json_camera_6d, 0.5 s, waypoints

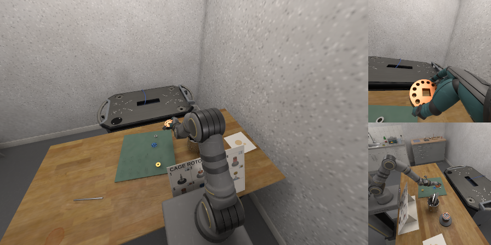R -98 11 851, -53 28 80, 26 -84 47, 43, tips 14 2 105, 12 78 106, 6 38 52. Base. Camera 816, 0 -71 -71
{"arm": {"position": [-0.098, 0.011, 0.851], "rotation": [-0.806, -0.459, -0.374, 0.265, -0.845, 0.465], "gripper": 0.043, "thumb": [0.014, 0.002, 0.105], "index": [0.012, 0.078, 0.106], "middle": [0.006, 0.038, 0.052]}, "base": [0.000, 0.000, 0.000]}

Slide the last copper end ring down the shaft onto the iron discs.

{"arm": {"position": [0.064, -0.037, 0.862], "rotation": [-0.815, -0.350, -0.462, 0.134, -0.890, 0.436], "gripper": 0.028, "thumb": [0.016, 0.028, 0.103], "index": [0.014, 0.055, 0.105], "middle": [0.006, 0.038, 0.052]}, "base": [0.000, 0.000, 0.000]}
